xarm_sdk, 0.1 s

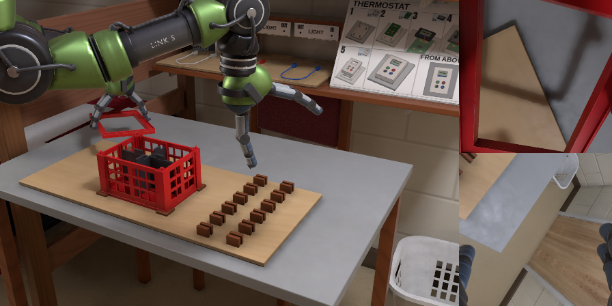R 592 -319 279, 59 -11 -80, 79 -15 60, 126, tips 0 -75 146, 12 74 147, -12 74 147. L 517 398 81, -8 -5 -100, 100 4 -9, 126, tips 0 86 139, 12 -81 142, -12 -84 140. Base. Camera 94 -1011 626, 45 79 -41, 87 -50 -1
right.set_servo_cartesian([592.3, -318.7, 278.8, 143.2, -0.1, 79.1])
right.set_gripper_position(850)
right.move_thumb(0.0, -74.9, 145.6)
right.move_index(11.5, 73.7, 146.7)
right.move_middle(-11.5, 73.7, 146.7)
left.set_servo_cartesian([516.8, 398.1, 80.5, -175.1, 2.5, 92.6])
left.set_gripper_position(850)
left.move_thumb(0.0, 85.8, 138.9)
left.move_index(11.5, -81.5, 141.7)
left.move_middle(-11.5, -84.0, 140.3)
base.move(0.0, 0.0, 0.0)

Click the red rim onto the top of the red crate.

right.set_servo_cartesian([591.9, -318.9, 278.8, 143.1, -0.1, 79.1])
right.move_index(11.5, 73.6, 146.8)
right.move_middle(-11.5, 73.6, 146.8)
left.set_servo_cartesian([515.9, 397.4, 80.7, -175.1, 2.5, 92.6])
left.move_thumb(0.0, 78.6, 142.6)
left.move_index(11.5, -77.9, 143.9)
left.move_middle(-11.5, -76.4, 144.0)
